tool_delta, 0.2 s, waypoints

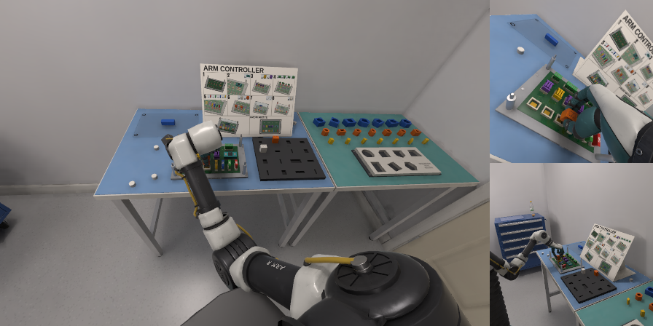R -97 511 483, 0 100 2, -11 -2 99, 14, tips 14 32 124, 23 61 125, 6 61 125, -10 43 56, -22 42 51. Base. Head -36 40. Camera 574, 7 73 68, 100 -9 0

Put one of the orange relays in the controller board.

R500499504500500500486t503529488i499486494m499485493r500499500l501499502 B500500500
